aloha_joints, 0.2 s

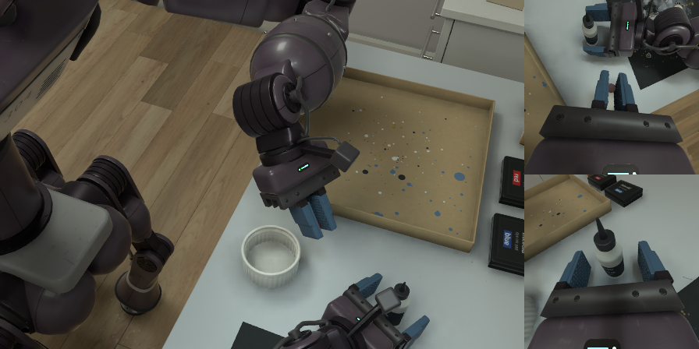R joints 80 50 -58 91 -86 11 -32, 795 -18 796, 46 84 -29, 88 -48 1, 76. L joints 92 49 -54 124 42 -81 -123, 666 1 906, 56 -35 -75, -52 -85 1, 13. Torso joints 95. Camera 758 -436 1546, -23 59 -77, 93 37 0
[1.600, 0.860, -0.946, 2.173, 0.737, -1.413, -2.142, 0.14, 1.393, 0.881, -1.011, 1.583, -1.501, 0.200, -0.563, 0.81, 0.095]

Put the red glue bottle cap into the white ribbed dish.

[1.564, 0.846, -0.983, 2.271, 0.697, -1.487, -2.055, 0.00, 1.357, 0.942, -0.991, 1.650, -1.485, 0.200, -0.570, 0.81, 0.095]
